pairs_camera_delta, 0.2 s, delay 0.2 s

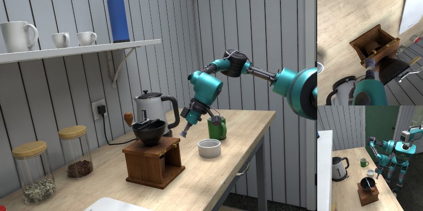R 80 101 892, -46 87 17, -60 -17 -78, 40. Camera 439, -13 -97 -22

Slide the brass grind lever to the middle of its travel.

position x=-4 y=+17 z=+7 rotation rx=+0.0 ry=-0.1 rz=+0.0
